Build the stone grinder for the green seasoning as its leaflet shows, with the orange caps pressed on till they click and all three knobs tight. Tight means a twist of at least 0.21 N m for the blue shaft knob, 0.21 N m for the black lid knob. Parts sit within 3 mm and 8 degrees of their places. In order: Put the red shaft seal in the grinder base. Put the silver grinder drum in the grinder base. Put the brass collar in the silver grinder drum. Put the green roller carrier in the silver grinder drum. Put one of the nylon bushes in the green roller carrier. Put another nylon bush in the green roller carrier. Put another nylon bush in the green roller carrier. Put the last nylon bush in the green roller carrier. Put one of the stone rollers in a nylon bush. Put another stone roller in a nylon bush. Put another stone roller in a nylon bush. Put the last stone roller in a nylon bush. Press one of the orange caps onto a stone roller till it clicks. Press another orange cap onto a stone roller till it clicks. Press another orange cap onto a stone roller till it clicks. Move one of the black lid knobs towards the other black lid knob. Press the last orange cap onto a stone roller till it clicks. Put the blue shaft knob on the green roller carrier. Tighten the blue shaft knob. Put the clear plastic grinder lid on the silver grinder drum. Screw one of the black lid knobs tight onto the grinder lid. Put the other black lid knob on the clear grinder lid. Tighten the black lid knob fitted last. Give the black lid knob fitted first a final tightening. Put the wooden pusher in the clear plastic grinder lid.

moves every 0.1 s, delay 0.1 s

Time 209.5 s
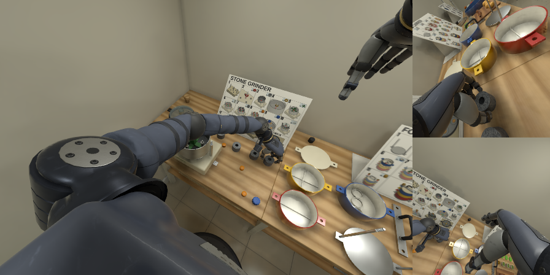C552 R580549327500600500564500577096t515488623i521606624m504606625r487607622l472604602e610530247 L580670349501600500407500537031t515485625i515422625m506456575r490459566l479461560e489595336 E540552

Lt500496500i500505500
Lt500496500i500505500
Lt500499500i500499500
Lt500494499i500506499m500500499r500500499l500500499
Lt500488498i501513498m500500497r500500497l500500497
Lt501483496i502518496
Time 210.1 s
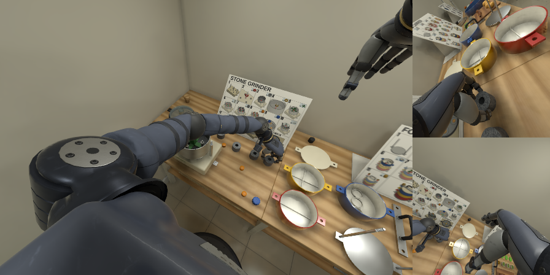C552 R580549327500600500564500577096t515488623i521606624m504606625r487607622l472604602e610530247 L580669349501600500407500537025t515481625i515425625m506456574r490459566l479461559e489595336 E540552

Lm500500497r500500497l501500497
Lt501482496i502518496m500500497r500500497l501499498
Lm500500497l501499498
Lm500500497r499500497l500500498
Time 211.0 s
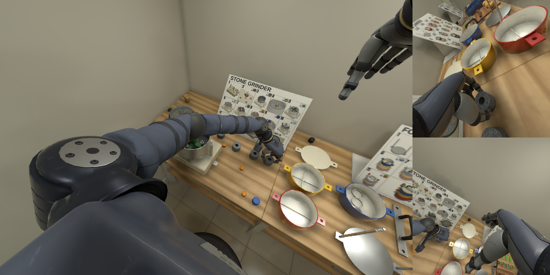C552 R580549327500600500564500577096t515488623i521606624m504606625r487607622l472604602e610530247 L580670349501600500407500537024t515481624i516426625m506456566r490460559l479460553e489595336 E540552

L500489500t502482496m500499498r500499498
L500481500r500499499l500499499e495488509
L498475500
L496470501r499499499
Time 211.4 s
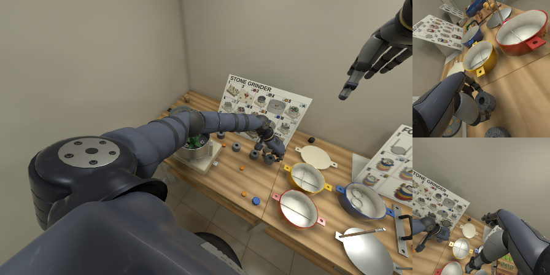C552 R580549327500600500564500577096t515488623i521606624m504606625r487607622l472604602e610530247 L580665349501600500407500537025t515481624i516426625m506455563r490459557l478459552e487592338 E540552

L493468502
L487469505
L480473507
L475475508
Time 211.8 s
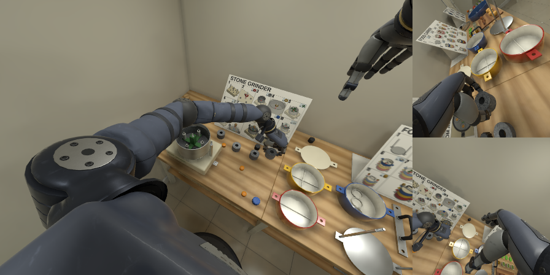C552 R580549327500600500564500577096t515488623i521606624m504606625r487607622l472604602e610530247 L576652350501600501407500537025t515480624i516426625m506455563r490458556l478458551e480586343 E540552

L474476508
L473476508e473485509
L474476509e474484508
L474476509
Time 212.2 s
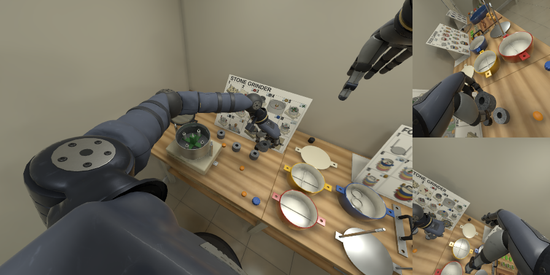C552 R580549327500600500564500577096t515488623i521606624m504606625r487607622l472604602e611530247 L566642353501600501407501537025t515481624i516426625m506455563r490458556l478458551e468581348 E540552

L474477509
L475476509
L475477508
L474478509
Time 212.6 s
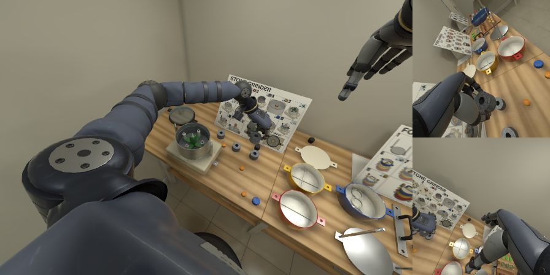C552 R580549327500600500564500577096t515488623i521606624m504606625r487607622l472604602e611530247 L554632357501600501407501537025t515480624i516426625m506455563r490458556l478458551e457575350 E540552

L473479509
L471484509
L469490509499502500500
L466496509499503501500
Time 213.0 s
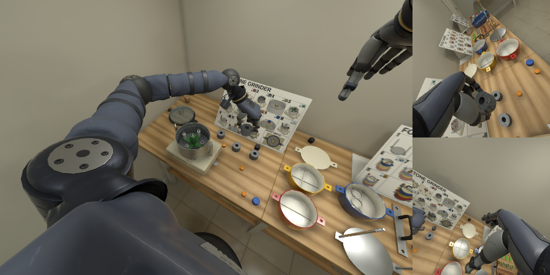C552 R580549327500600500564500577096t515488623i521606624m504606625r487607622l472604602e610530247 L542623361501600501407501537025t515480624i516426625m506455563r490458556l478458551e446571349 E540552

L465499509500503501500e475492495
L465499509500503500500
L466498509500502500500
L465499509500502501500
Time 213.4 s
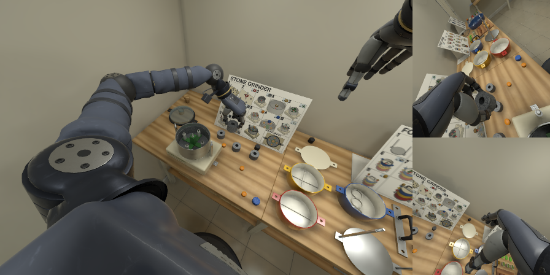C552 R580549327500600500564500577096t515488623i521606624m504606625r487607622l472604602e611530247 L527622365501600500409501541025t515480624i516426625m506455563r490458556l478458551e434569347 E540552

L465499510500503501500
L466499510499503500500
L466498509499502500500
L465498509500502500500
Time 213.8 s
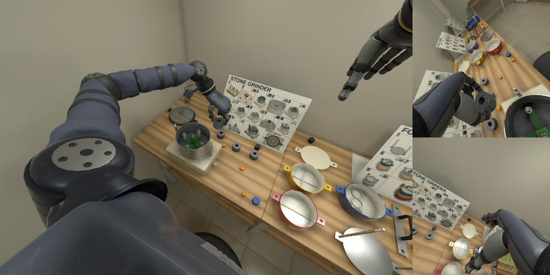C552 R580549327500600500564500577096t515488623i521606624m504606625r487607622l472604602e611530247 L512622369500600500411500545025t515480624i516426625m506455563r490458556l478458551e425567343 E540552

L465499509500503501500
L467501509500503501500
L471504508500502500500
L481512505
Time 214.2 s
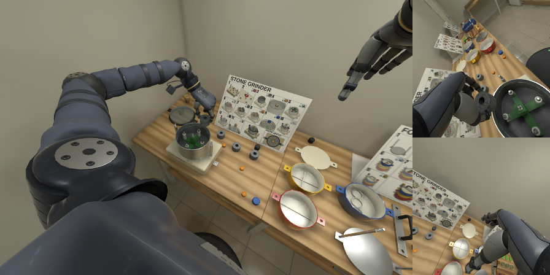C552 R580549327500600500564500577096t515488623i521606624m504606625r487607622l472604602e611530247 L495622374500600500412500548025t515480624i516426625m506455563r490458556l478458551e416564339 E540552

L491517502
L498517500500501501500
L500512500
L500506499
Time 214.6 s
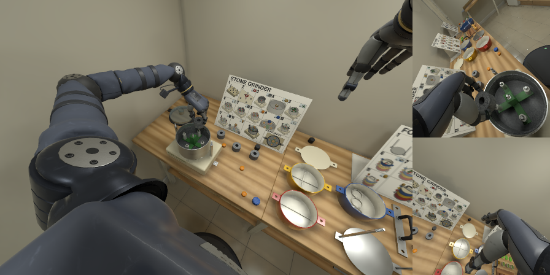C552 R580549327500600500564500577096t515488623i521606624m504606625r487607622l472604602e611530247 L492629375500600500413500549025t515480624i516426625m506455563r490458556l478458551e416565338 E540552

hold
hold
L500499500
hold
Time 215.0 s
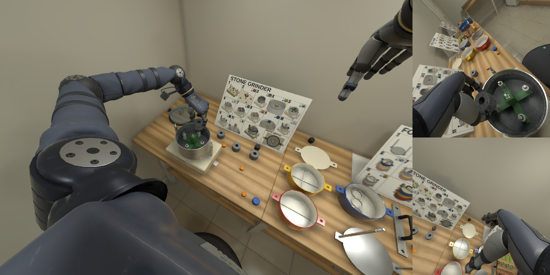C552 R580549327500600500564500577096t515488623i521606624m504606625r487607622l472604602e611530247 L492630375500600500413500549025t515480624i516426625m506455563r490458556l478458551e416565338 E540552

L500501501501500499500
L498503501
L497505501501500499500
L497505501501499499500
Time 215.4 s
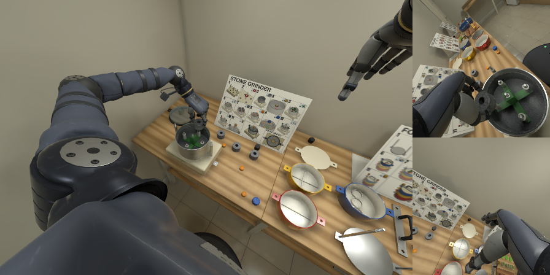C552 R580549327500600500564500577096t515488623i521606624m504606625r487607622l472604602e610530247 L491630375501600501413500550025t515480624i516426625m506455563r490458556l478458551e416565338 E540552

L498505500
L500504500
L501505500
L501505500
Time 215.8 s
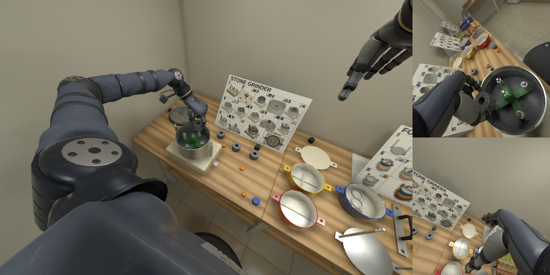C552 R580549327500600500564500577096t515488623i521606624m504606625r487607622l472604602e611530247 L491633376502600502413501549025t515480624i516426625m506455563r490458556l478458551e415566338 E540552

L500505499
L500505499e501498501
L500505499
L500504500
